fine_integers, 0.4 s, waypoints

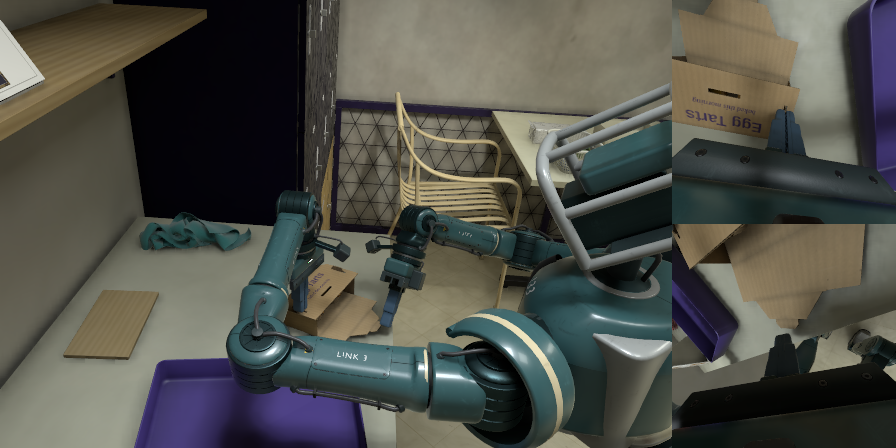R 374 108 34, -24 52 -82, 35 -74 -57, 0. L 474 249 70, -4 -2 -100, -42 91 0, 1. Base. Camera -232 721 735, 69 -53 -49, -59 -80 4
37392,10790,3405,-24834,-5500,1719,0,47403,24879,7009,6700,-30261,202,90,0,0,0

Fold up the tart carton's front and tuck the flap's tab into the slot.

38097,11031,2275,-24787,-5414,1714,47,47406,24889,6936,6698,-30232,209,24,-14,-4,2
